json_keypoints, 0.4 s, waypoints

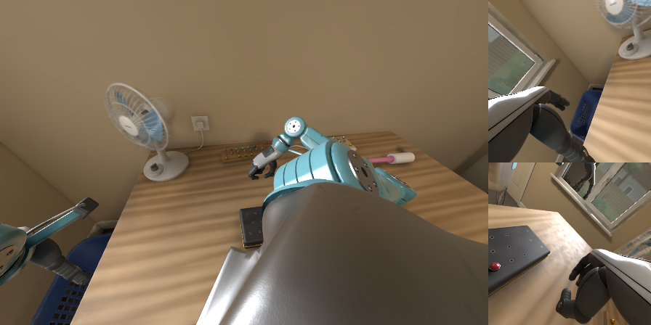R 224 -495 100, 5 5 -100, 78 62 6, 10, tips 18 29 107, 17 65 108, 7 44 74. L 471 -43 225, 0 0 -100, -100 0 0, 96, tips 15 12 123, 21 -106 124, 4 -106 125. Base. Head -68 42. Camera 123 -77 562, 28 -69 -67, -93 -38 0
{"right": {"points": [218.8, -500.6, 219.4, 212.6, -504.5, 98.7, 235.9, -485.8, 100.6], "thumb": [17.5, 29.4, 106.6], "index": [17.4, 65.0, 108.2], "middle": [6.6, 43.7, 73.8]}, "left": {"points": [470.9, -42.6, 345.4, 412.6, -42.6, 225.5, 528.6, -42.5, 225.3], "thumb": [15.2, 12.0, 123.1], "index": [21.2, -105.6, 124.2], "middle": [4.1, -106.2, 125.3]}, "base": [0.0, 0.0, 0.000], "head": [-1.182, 0.730]}

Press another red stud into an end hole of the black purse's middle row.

{"right": {"points": [341.1, -588.7, 220.1, 333.6, -591.5, 99.4, 361.8, -580.4, 101.2], "thumb": [17.5, 29.5, 106.5], "index": [17.1, 64.9, 108.2], "middle": [6.6, 43.8, 73.5]}, "left": {"points": [471.3, -42.7, 345.3, 412.7, -42.7, 225.6, 528.7, -42.6, 225.0]}, "base": [0.0, 0.3, 0.000], "head": [-1.180, 0.731]}
